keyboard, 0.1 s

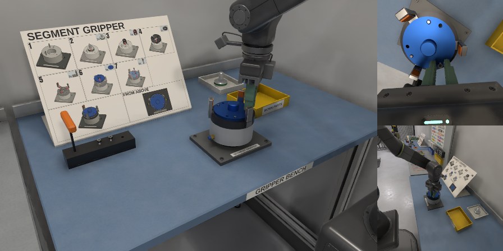R 157 343 687, 0 100 0, 38 0 92, 16. Base. Camera 459, 1 51 86, 100 -1 0

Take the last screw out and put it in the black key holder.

> s1 e11
